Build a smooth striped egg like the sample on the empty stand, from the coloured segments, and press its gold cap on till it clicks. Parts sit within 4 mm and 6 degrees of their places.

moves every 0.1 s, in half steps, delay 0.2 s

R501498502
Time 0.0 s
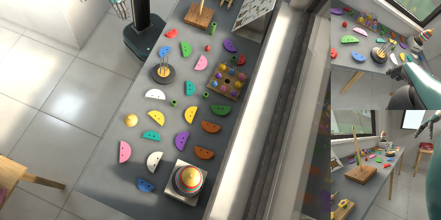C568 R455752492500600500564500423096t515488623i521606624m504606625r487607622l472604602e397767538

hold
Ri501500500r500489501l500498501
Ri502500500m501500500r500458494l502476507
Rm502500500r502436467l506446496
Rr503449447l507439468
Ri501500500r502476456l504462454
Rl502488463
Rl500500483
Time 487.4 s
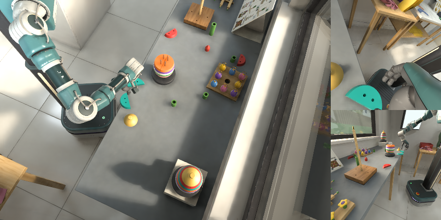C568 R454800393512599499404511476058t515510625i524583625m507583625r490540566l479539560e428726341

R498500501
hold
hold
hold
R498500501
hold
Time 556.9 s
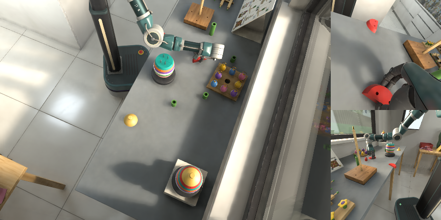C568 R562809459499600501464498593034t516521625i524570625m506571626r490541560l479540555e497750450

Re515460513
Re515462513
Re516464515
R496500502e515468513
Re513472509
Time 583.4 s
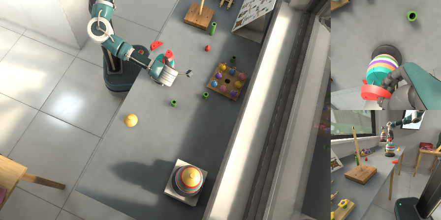C568 R512764422494522597498598478009t516534625i524557626m507558625r490543556l478542551e444706419

R499510503
R499508503
R499506503
hold
R498502501
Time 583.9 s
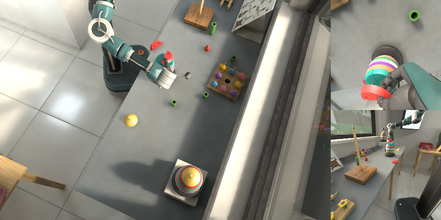C568 R512767421494520598500598480009t516534625i524557626m507558625r490543556l478542551e445708420

R498502501
R497502503t502522492i497486494m499492496
R497502503
R499502503
R499502503
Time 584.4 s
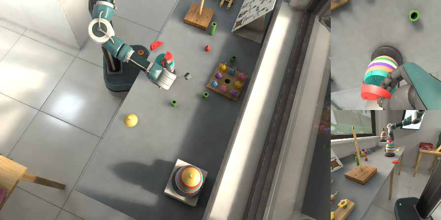C568 R511768421494520598500598480008t515534625i525557626m507558625r490543556l478542551e445709420

R499502503
R499502503
R500502504
R500502504
R499502503
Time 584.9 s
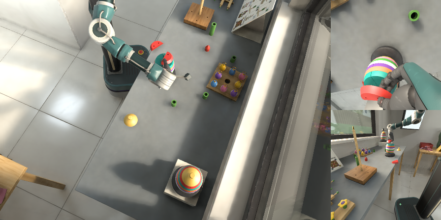C568 R511769421494520598500598480008t515534625i525556625m507558625r490543556l478542551e445709420

R499502503
R499504503
Rt504523492i496487495m499492497
hold
R499498503
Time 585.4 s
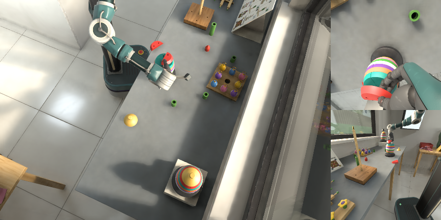C568 R511769421494520598500598480005t515535624i524554625m507556624r489544555l479542551e445709420

hold
hold
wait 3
Rt499491500i500499500m500500501l501500500
Rt500491500i500499500m500499500
R497500503t501491500i500500499
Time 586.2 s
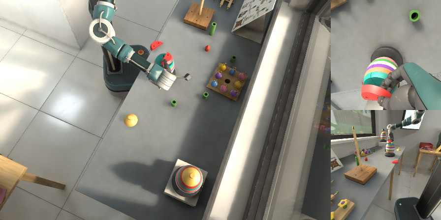C568 R512769421494520598500598480005t516535624i523555625m506556624r489544555l479542551e445709420

Rt500490500i500501500m500500499
Rt499493500i500501500
Rt498497500m500501500
hold
hold
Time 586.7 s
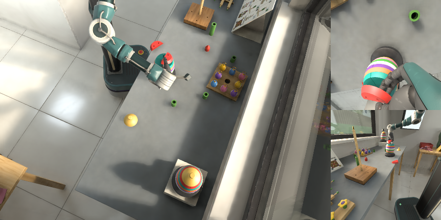C568 R511769421494520598500598480019t514522624i523555625m506555624r489544555l479542551e445709420

Rt500501500
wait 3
R498498501
R498500501
R498500501
R499500498
R499502498
R499502498
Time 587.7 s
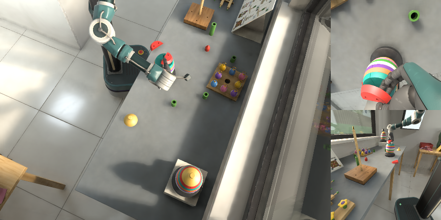C568 R511770421494520598500598480018t514522624i523556625m506555624r489544555l479542551e445709420

R497502497
R497502497
R497502497
R498504496
R498506496
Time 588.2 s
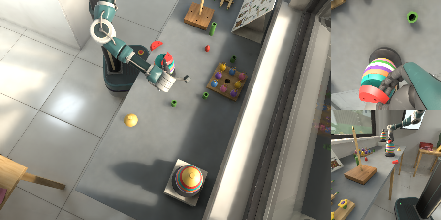C568 R511771420494520598500598480018t514522624i523556625m506556624r489544555l479542551e446710420

R498504496
R498504495
R496504495
R496504495
R498504495
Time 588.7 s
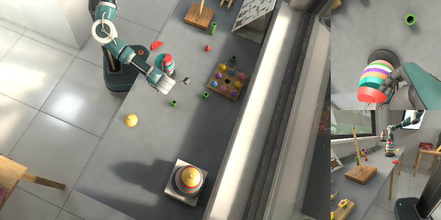C568 R511772418494520598500598480018t514522624i523556625m506556624r489544555l479542551e448710420

R498504495
R498502495
R497502493
R496500491
R496500491
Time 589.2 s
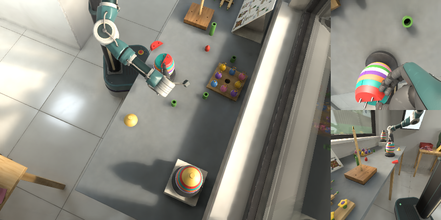C568 R510773415494520598500598480018t514522624i523556625m506556624r489544555l479542551e449710420

R497498493
hold
hold
hold
hold
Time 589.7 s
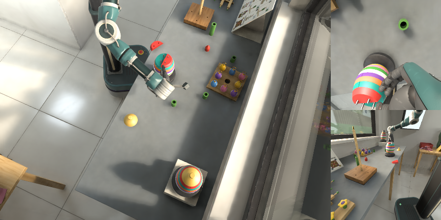C568 R510774413494520598500598480018t514522624i523556625m506556624r489544555l479542551e451710420

hold
Re513480490
Re515460480
Re519456478
R499498503500500500500e520458482
Re524460485
R497498503e525462487
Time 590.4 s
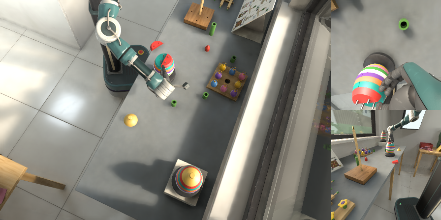C568 R510774413494519598500598480018t514522624i523556625m506556624r489544555l479542551e454700416

Re525464488
Re529466491
Re530470493
Re529476496
Re525480497
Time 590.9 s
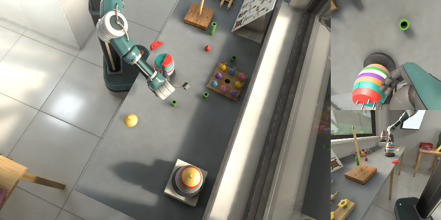C568 R510774413494519598500598481018t514522624i523556625m506556624r489544555l479542551e459691413

Re522484499
Re520490500
Re515494500
hold
Re509502500
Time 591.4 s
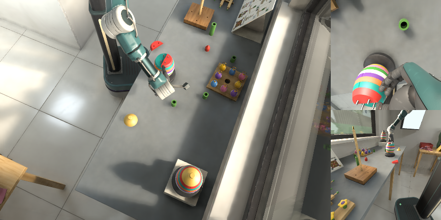C568 R510774413494519598500598481018t514522624i523556625m506556624r489544555l479542551e466684412

hold
R499496503e507504501
Re507504501
hold
hold
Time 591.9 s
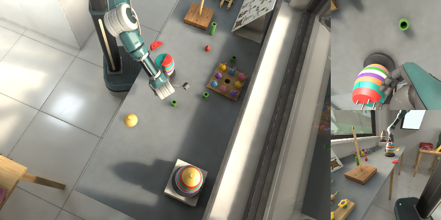C568 R510774413494519598499598480018t514522624i523556625m506556624r489544555l479542551e469681412

Re507506501
hold
hold
R496486502496498500500t501504500i500511500m500511501r501497510l500497508
R497470499491498500500t501501500i500514500m500515501l500498508
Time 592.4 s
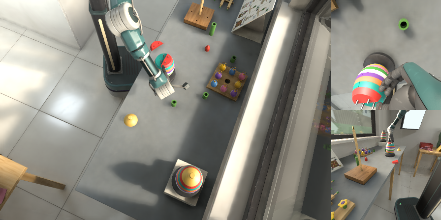C568 R510774413494519598500598480018t514522624i523556625m506556624r489544555l479542551e470680412

R499452498484496499500i500513500e491442495
R500440500479492498500r500500503l499500503e482430499
R503436503476486496500
R503442507472482497500
R511446515473478495500
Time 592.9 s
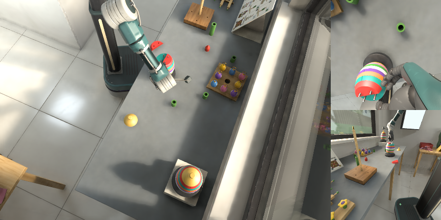C568 R510765412491530595502595470031t515524624i523570625m506570625r490541565l479540559e468667411

R514452522475474494500
R516458526477474493500
R517464527479472492500
R517468532481470493500
R518472534483470492500
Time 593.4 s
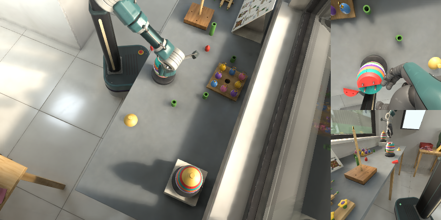C568 R513752415474553581515585450032t515523624i523571625m506571625r490541566l478539560e464649414

R518476536485470491500
R517480536487470491500
R517486536490468492500
R517492536490466492500
R517496536491466491500
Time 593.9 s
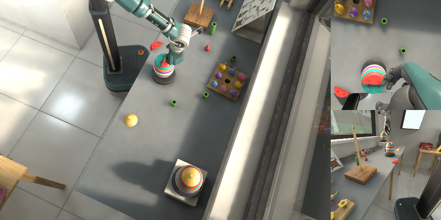C568 R518745424457568560539574445032t515523624i523571625m506571625r490541566l478539560e464641417

R517498536492468493500
R517500536494468492500
R519502537494466492500
R517504538497466493500
R517504538497466493500
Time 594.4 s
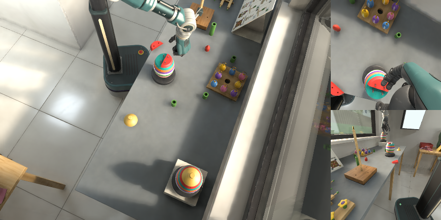C568 R522745432447575540559567454032t515523624i523571625m506571625r490541566l478539560e466643416

R517504536497466493500
R515506537497464493500
R515508537498464492500
R515508537499466494500
R515508537499466494500
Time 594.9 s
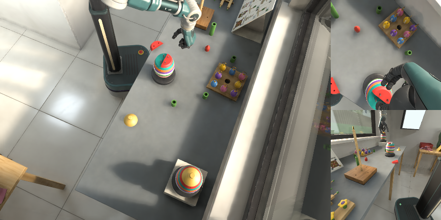C568 R528747441442580517576560477032t515523624i523571625m506571625r490541566l478539560e469652414

R513508538500466496500
R512508536500464496500
R511510534501464497500
R509510533499464498500
R508510532499466498500
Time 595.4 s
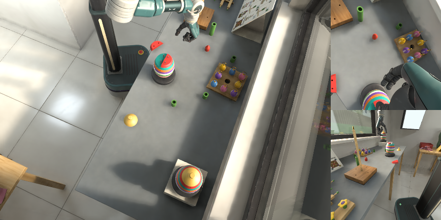C568 R532749449443582499582557500032t515523624i523571625m506571625r490541566l478539560e471663412

R508512532500466500500
R506514532500464500500
R506514532500464500500
R504516533500464500500
R504518533499464503500
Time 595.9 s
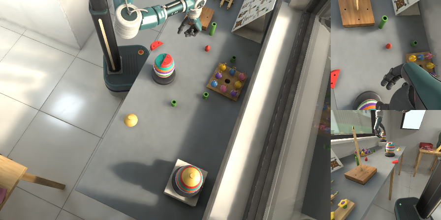C568 R534753456447583481578556528032t515523624i523571625m506571625r490541566l478539560e474686413

R504518533499464503500
R504520533498464501500
R502522532498464501500
R500522533498466501500
R499522531498466501500
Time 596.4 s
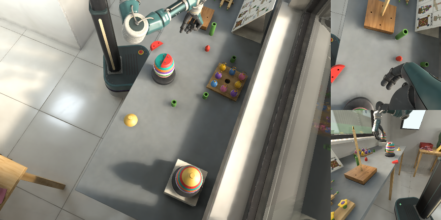C568 R537758465457582462561558554032t515523624i523571625m506571625r490541566l478539560e480703420

R498522529498464501500
R495524528496464502500
R495524527496466502500
R495524527496466502500
R491524524496464502500
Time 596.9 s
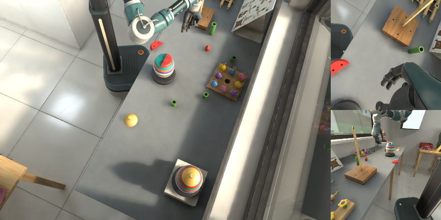C568 R537764471469580449542560569032t515523624i523571625m506571625r490541566l478539560e484710424

R490522522496464502500
R489522520496464502500
R489522520496466500500
R486520517496466500500
R483518516496464500500
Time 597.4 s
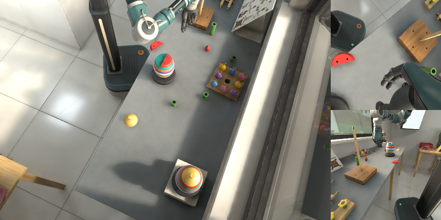C568 R536771477487578439516563576032t515523624i523571625m506571625r490541566l478539560e487715428

R480516514493466499500
R476516515491466500500
R473516517490466498500
R471516518489466496500
R464516518488468497500
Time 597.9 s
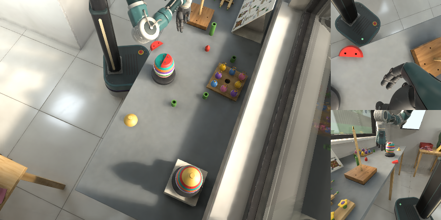C568 R533776481509574433491567573032t515523624i523571625m506571625r490541566l478539560e488718430

R463516519488468497500
R461516520487468495500
R458516519486468493500
R456518520485468491500
R456518518484470490500
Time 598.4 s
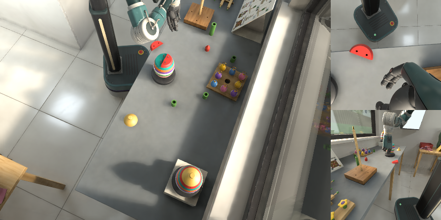C568 R525780485533565432472576559032t515523624i523571625m506571625r490541566l478539560e487722432

R453520522486470489500
R451522522486470489500
R449526519485470487500
R444528512484472485500
R435532501484474483500
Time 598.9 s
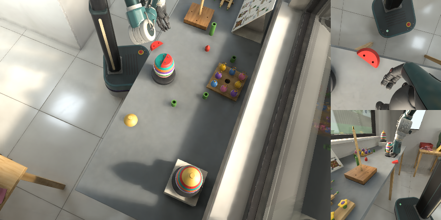C568 R514785491558552437466586538032t515523624i523571625m506571625r490541566l478539560e484728436

R425532495485474481500e447516500
R419534486486476478500
R417540483485478476500
R427548480486478474500
R441554481487480475500
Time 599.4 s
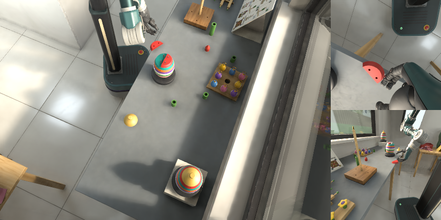C568 R497793491579531448474595517032t515523624i523571625m506571625r490541566l478539560e473733438

R462558484488484479500
R481558491493490484500
R494548496495494489500
R497534499498496495500
R500518500
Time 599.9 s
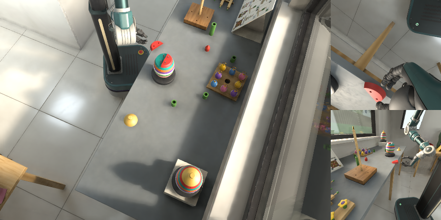C568 R483807486591507459494600503032t515523624i523571625m506571625r490541566l478539560e463739442

R500506500
hold
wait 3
R501500502
hold
R501500502
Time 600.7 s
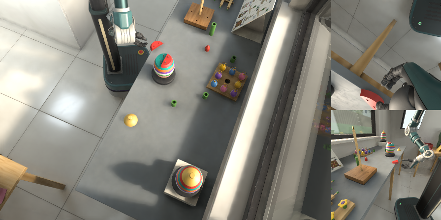C568 R483812486592505461496600502032t515523624i523571625m506571625r490541566l478539560e463740445

hold
R501500502
hold
R503500501
R506502499
R508502498
R510502498499502498500
R510500498
R510500498
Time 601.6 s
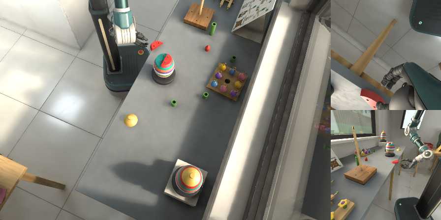C568 R485812486592505461496600502032t515523624i523571625m506571625r490541566l478539560e463740444

R510500498498500501500
R510500498
R510500498
R510500498
R510500498
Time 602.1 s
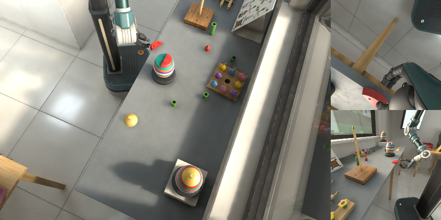C568 R487812484592504460496600501032t515523624i523571625m506571625r490541566l478539560e464740444

R510500498
R510500498
R510500498
R510500498
R509498496e512494497
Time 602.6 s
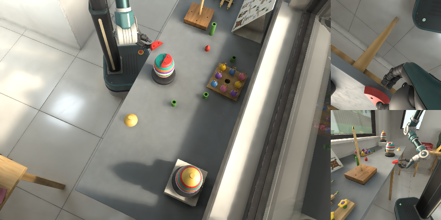C568 R490812483592504460496600501032t515523624i523571625m506571625r490541566l478539560e465739443

R507498497
R506500499
R504500500
R504500500
R504500500
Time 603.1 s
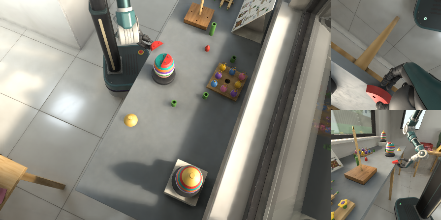C568 R493812482592504460496600501032t515523624i523571625m506571625r490541566l478539560e468738442

hold
R503500501
hold
hold
hold
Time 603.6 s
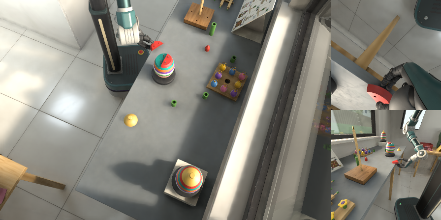C568 R494812482592504460496600501032t515523624i523571625m506571625r490541566l478539560e468738442

Rt500506500i500495500m500495500
hold
Ri500495500m500495500
Rt500505500i500495500m500495500
Rt500504500i500495500m500495500
Rt500504500i500495500m500495500
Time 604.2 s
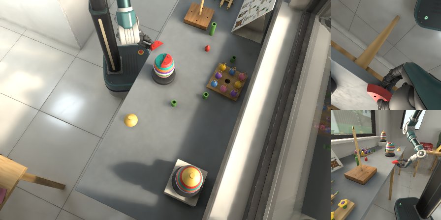C568 R494812482592504460496600501021t515529624i523565625m506565625r490541566l478539560e468738442

R500500500t500505500i500495500m500495500
Rt500500499i500495500m500495500
Rt500499500i500494500m500495500
Rt500506499i500498499m500498499
Rt501516496i499496498m500496498r500500498l501500498
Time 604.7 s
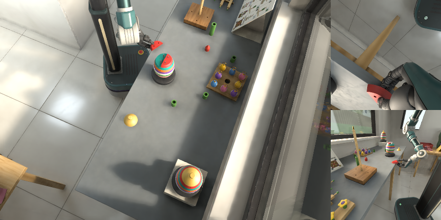C568 R494812482592504460496600501012t515532625i524559626m506559626r490541566l478539560e468737442

Rt502524492i498494497m499493496r500500497
Rt503524491i498491496m499491495l501500497
Ri498489496m499490495r500500497
Rr500500497l500500497
hold
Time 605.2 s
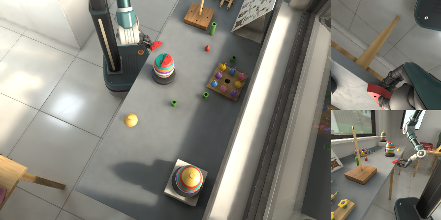C568 R494812482592504460496600501009t515534624i523558625m506558625r490541563l479539557e468737442

Rr500500497l500500498
Rl500501498
hold
Rr500501498l500501498
hold
hold
Rr499501498l500501499
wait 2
R501490502
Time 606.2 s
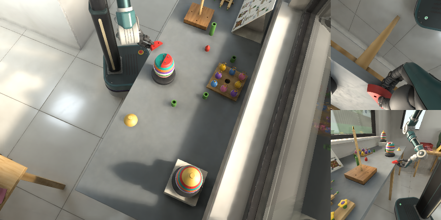C568 R494812482592504460496600501009t515534624i523558625m506558625r490542557l479541552e468737442

R501478502
R500466500
R499456498500498500500
R501446488501494502500
R503440479499492503500
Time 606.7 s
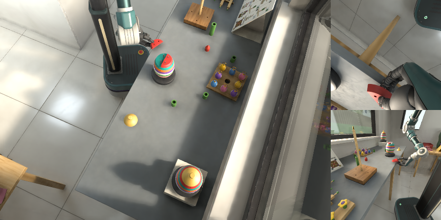C568 R494807481592504460496600501009t515535624i523558625m506558625r490542556l478541551e468736440

R504446474500490504500
R505456473500488504500
R505470478500490504500
R501480484501492502500
R499490494500496500500
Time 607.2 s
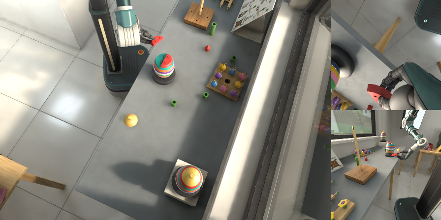C568 R495793475595508468492600501009t515535624i523558625m506558625r490542556l478541551e470724429

R500496500
hold
hold
hold
R501500502
R504500505t502522492r500501500 B499499499
